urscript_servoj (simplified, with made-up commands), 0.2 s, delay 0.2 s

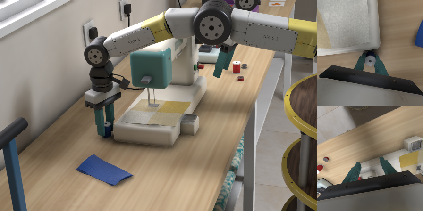R joints -48 22 -38 133 -8 15 28, 511 -82 934, 30 -4 -95, 14 99 0, 64. L joints 2 71 -9 40 1 66 -26, 816 208 825, 5 -3 -100, 36 93 -1, 29. Camera 146 1533 1586, 31 -85 -42, -95 -32 -6
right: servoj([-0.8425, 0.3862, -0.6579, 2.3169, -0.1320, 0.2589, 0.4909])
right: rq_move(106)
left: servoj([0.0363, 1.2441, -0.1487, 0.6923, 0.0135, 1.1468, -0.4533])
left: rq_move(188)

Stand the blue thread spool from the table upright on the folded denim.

left: servoj([0.0491, 1.2135, -0.1474, 0.6837, 0.0115, 1.1840, -0.4688])
left: rq_move(213)
